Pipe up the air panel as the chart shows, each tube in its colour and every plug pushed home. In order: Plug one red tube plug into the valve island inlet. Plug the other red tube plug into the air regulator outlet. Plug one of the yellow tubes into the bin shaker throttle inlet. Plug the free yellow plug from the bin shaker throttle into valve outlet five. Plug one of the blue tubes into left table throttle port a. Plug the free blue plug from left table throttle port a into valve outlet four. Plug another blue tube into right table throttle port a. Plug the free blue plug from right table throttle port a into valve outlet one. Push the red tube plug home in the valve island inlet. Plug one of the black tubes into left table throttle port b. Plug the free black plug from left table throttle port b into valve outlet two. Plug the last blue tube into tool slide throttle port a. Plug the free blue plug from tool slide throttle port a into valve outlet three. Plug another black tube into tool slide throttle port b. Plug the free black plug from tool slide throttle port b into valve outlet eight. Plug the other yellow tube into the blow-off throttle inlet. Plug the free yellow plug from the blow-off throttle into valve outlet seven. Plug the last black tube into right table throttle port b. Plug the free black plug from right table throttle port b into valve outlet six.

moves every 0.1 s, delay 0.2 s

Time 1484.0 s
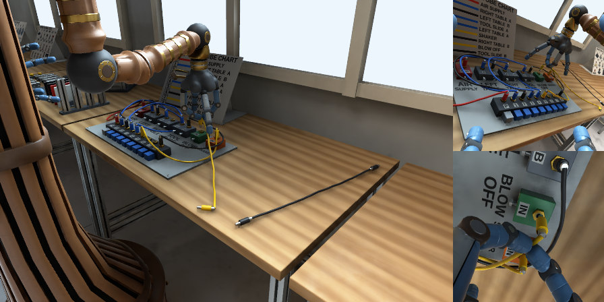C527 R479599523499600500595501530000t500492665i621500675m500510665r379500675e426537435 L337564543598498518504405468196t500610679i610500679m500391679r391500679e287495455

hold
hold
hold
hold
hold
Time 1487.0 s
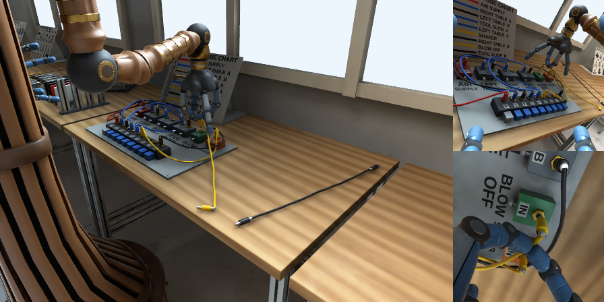C527 R479599523499600500595501530000t500492665i621500675m500510665r379500675e426537435 L337564543598498518504405468196t500610679i610500679m500391679r391500679e287495455

hold
hold
hold
hold
hold
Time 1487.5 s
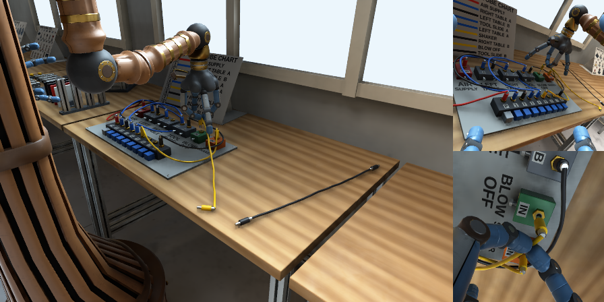C527 R479599523499600500595501530000t500492665i621500675m500510665r379500675e426537435 L337564543598498518504405468196t500610679i610500679m500391679r391500679e287495455

hold
hold
hold
hold
hold
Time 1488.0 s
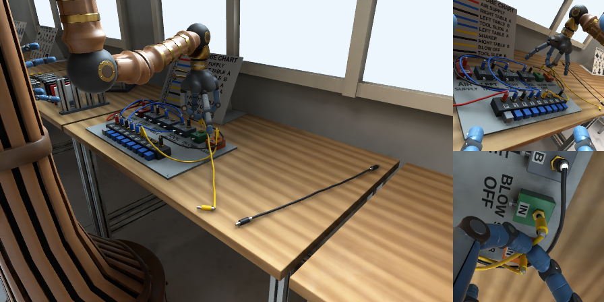C527 R479599523499600500595501530000t500492665i621500675m500510665r379500675e426537435 L337564543598498518504405468196t500610679i610500679m500391679r391500679e287495455

hold
hold
hold
hold
hold
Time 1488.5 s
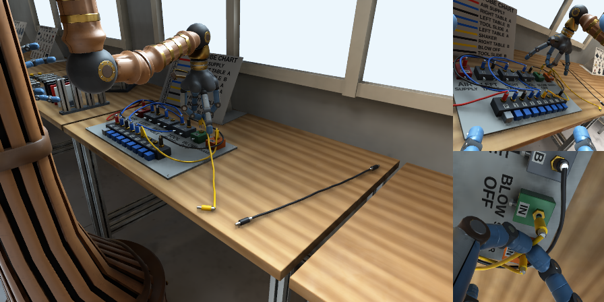C527 R479599523499600500595501530000t500492665i621500675m500510665r379500675e426537435 L337564543598498518504405468196t500610679i610500679m500391679r391500679e287495455

hold
hold
hold
hold
hold
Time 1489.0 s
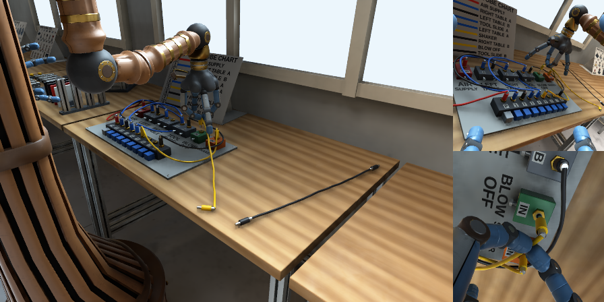C527 R479599523499600500595501530000t500492665i621500675m500510665r379500675e426537435 L337564543598498518504405468196t500610679i610500679m500391679r391500679e287495455

hold
hold
R500500499
R500501499
R501502499
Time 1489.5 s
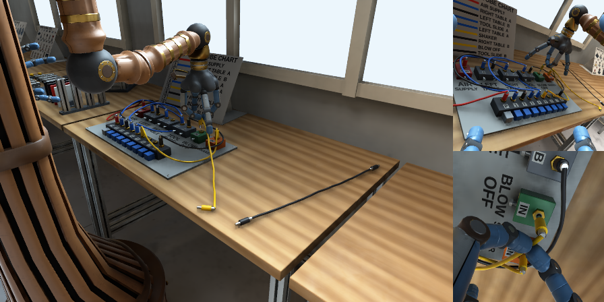C527 R479599523499600500595501530000t500492665i621500675m500510665r379500675e426537435 L337564543598498518504405468196t500610679i610500679m500391679r391500679e287495455

R501503499
R501503499
R501502499
R501502498
hold
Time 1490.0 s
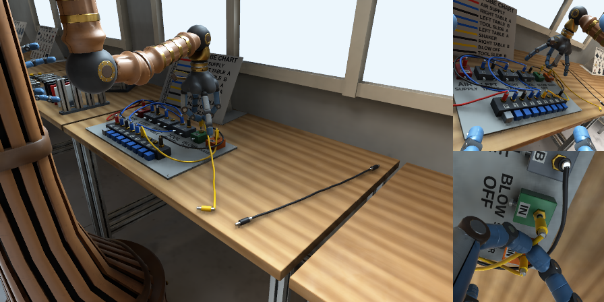C527 R480601522499600500595501530000t500492665i621500675m500510665r379500675e426537435 L337564543598498518504405468196t500610679i610500679m500391679r391500679e287495455

hold
R500500500
hold
hold
hold
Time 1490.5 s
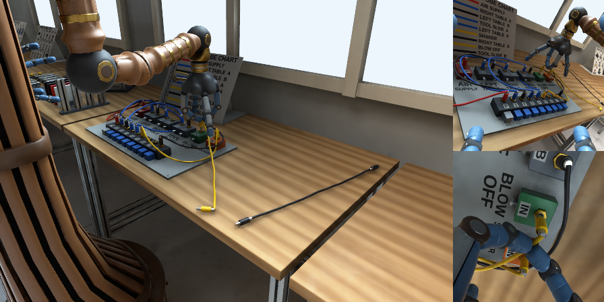C527 R480601522499600500596501530000t500492665i621500675m500510665r379500675e426537435 L337564543598498518504405468196t500610679i610500679m500391679r391500679e287495455

hold
hold
hold
hold
hold
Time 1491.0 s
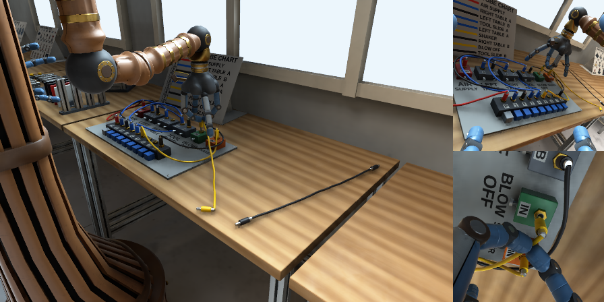C527 R480601522499600500595501530000t500492665i621500675m500510665r379500675e426537435 L337564543598498518504405468196t500610679i610500679m500391679r391500679e287495455

hold
hold
hold
hold
hold
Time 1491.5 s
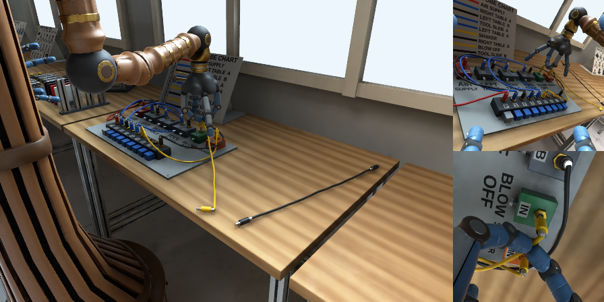C527 R480601522499600500595501530000t500492665i621500675m500510665r379500675e426537435 L337564543598498518504405468196t500610679i610500679m500391679r391500679e287495455

hold
hold
hold
hold
hold
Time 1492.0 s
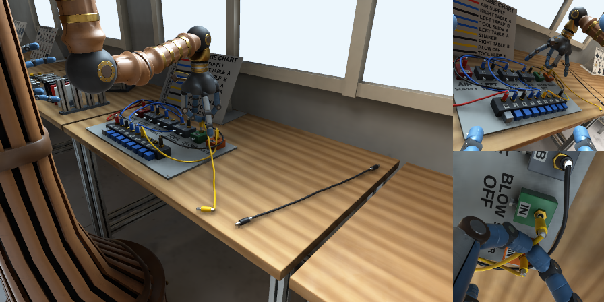C527 R480601522499600500595501530000t500492665i621500675m500510665r379500675e426537435 L337564543598498518504405468196t500610679i610500679m500391679r391500679e287495455

hold
hold
hold
hold
hold
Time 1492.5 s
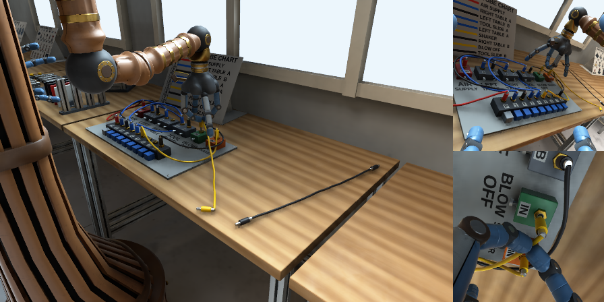C527 R480601522499600500595501530000t500492665i621500675m500510665r379500675e426537435 L337564543598498518504405468196t500610679i610500679m500391679r391500679e287495455

hold
hold
hold
R500500500
hold
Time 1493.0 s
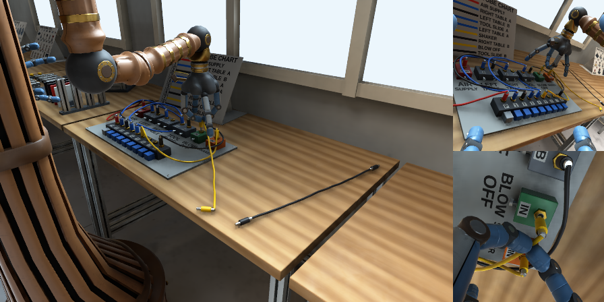C527 R480601522499600500595501530000t500492665i621500675m500510665r379500675e426537435 L337564543598498518504405468196t500610679i610500679m500391679r391500679e287495455

R500501500
hold
R500501501
hold
hold
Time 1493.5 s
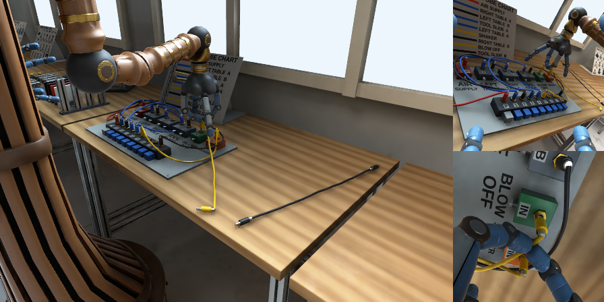C527 R480602522499600500596501530000t500492665i621500675m500510665r379500675e426537435 L337564543598498518504405468196t500610679i610500679m500391679r391500679e287495455

hold
hold
hold
hold
hold
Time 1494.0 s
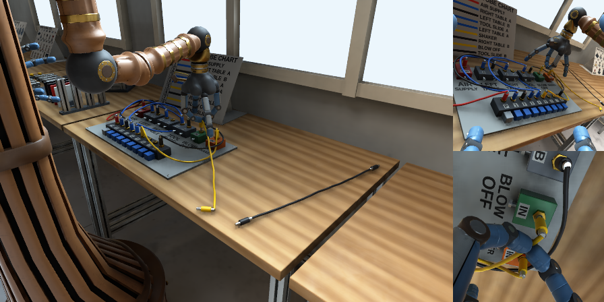C527 R480602523499600500595501530000t500492665i621500675m500510665r379500675e426537435 L337564543598498518504405468196t500610679i610500679m500391679r391500679e287495455

hold
hold
hold
hold
hold
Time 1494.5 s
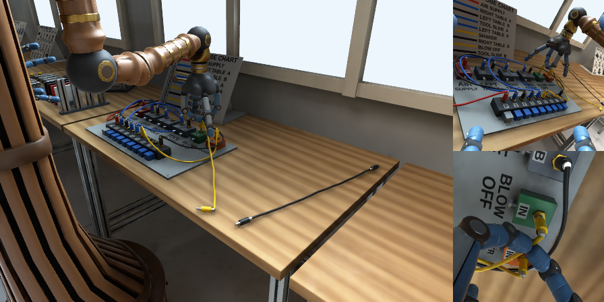C527 R480602523499600500595501530000t500492665i621500675m500510665r379500675e426537435 L337564543598498518504405468196t500610679i610500679m500391679r391500679e287495455

hold
hold
hold
hold
hold
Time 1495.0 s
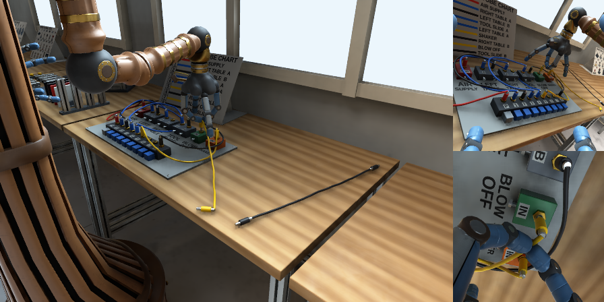C527 R480602523499600500595501530000t500492665i621500675m500510665r379500675e426537435 L337564543598498518504405468196t500610679i610500679m500391679r391500679e287495455

hold
hold
hold
hold
R501501499
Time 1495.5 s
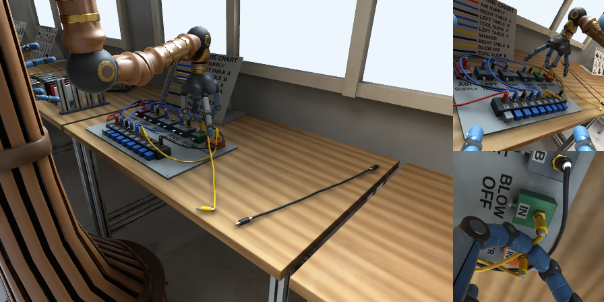C527 R480602523499600500595501530000t500492665i621500675m500510665r379500675e426537435 L337564543598498518504405468196t500610679i610500679m500391679r391500679e287495455

R501501500
R500501500
R500501500
R500502499
hold
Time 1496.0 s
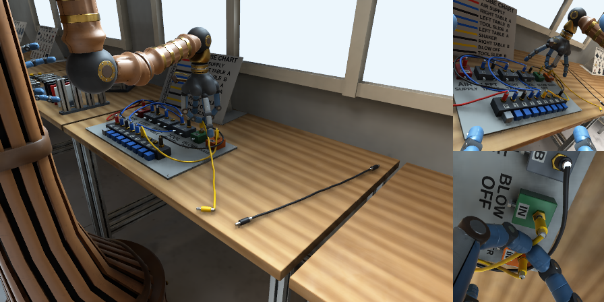C527 R480602523499600500596501530000t500492665i621500675m500510665r379500675e426537435 L337564543598498518504405468196t500610679i610500679m500391679r391500679e287495455

R500501500
R500502500
R500502500
R501502500
hold
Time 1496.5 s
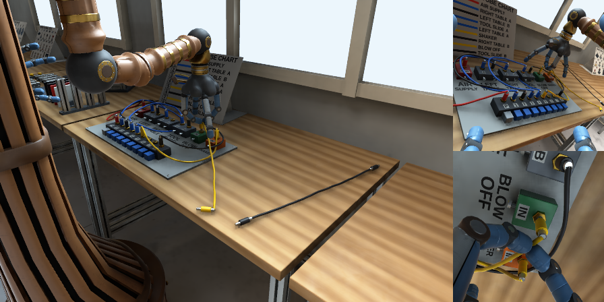C527 R480603523499600500595501530000t500492665i621500675m500510665r379500675e426537435 L337564543598498518504405468196t500610679i610500679m500391679r391500679e287495455

R500500500
hold
hold
hold
hold
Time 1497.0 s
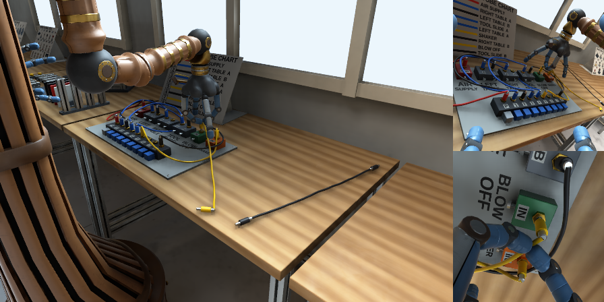C527 R480604523499600500596501530000t500492665i621500675m500510665r379500675e426537435 L337564543598498518504405468196t500610679i610500679m500391679r391500679e287495455

R500501499t500507495m500490493
R500502499t500509493m500486490
R500503500t500510492i498500501m500484488r502500501
R500503500t500510492i497500501r504500502
R500503500i496500502
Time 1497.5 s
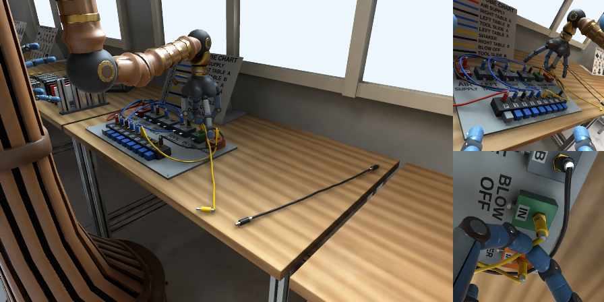C527 R480604523499600500595501530000t500493664i621500675m499509665r379500675e426537435 L337564543598498518504405468196t500610679i610500679m500391679r391500679e287495455

R500504500i496500501r504500501
R500504500r503500501
R500504500i498500501
R499504500
R499504500
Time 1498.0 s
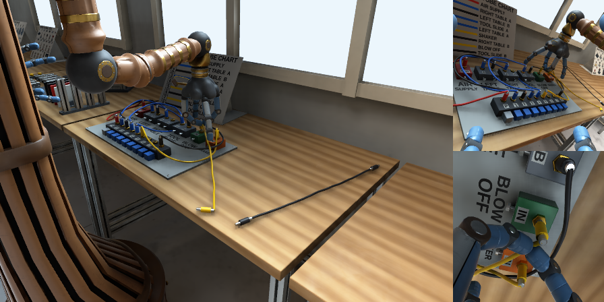C527 R480606523499600500596501530000t500493664i616500676m499509664r384500677e426537435 L337564543598498518504405468196t500610679i610500679m500391679r391500679e287495455

R500504500
R500504501
R500503501
R500503501
R500503501
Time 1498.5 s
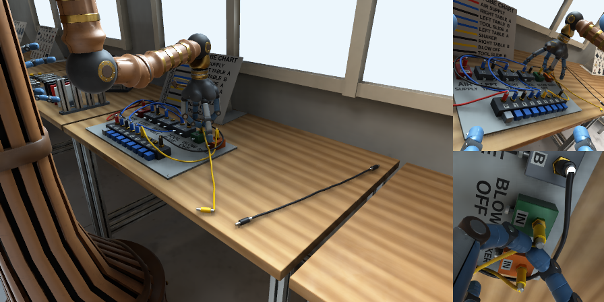C527 R479607523499600500596501530000t500492665i616500677m500509665r384500677e426537435 L337564543598498518504405468196t500610679i610500679m500391679r391500679e287495455

R500503501
hold
hold
hold
hold
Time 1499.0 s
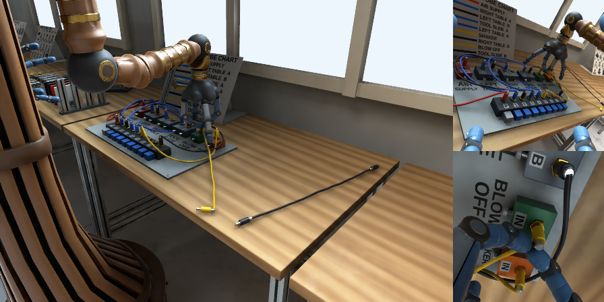C527 R479608524499600500596501530000t500492665i616500677m500509665r384500677e426537436 L337564543598498518504405468196t500610679i610500679m500391679r391500679e287495455

hold
R499500499t500510492m500486490
R499498499t500509493m500488491
R500498500t500508493m500489492
R500498500
Rt500508494m500490493
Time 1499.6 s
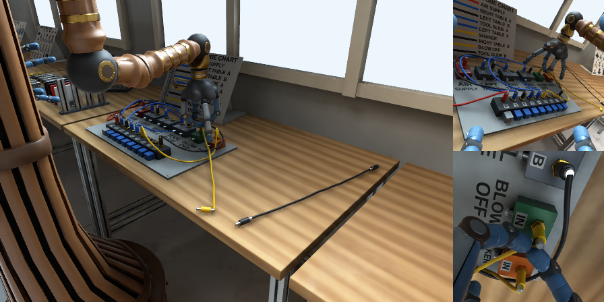C527 R479607524499600500596501530000t500492665i616500677m500509665r384500677e426537435 L337564543598498518504405468196t500610679i610500679m500391679r391500679e287495455

hold
Rt500507494
Ri501500499m500491493r499500500
Ri502500499r498500499
Rt500504495i509500495m500495494r491500496
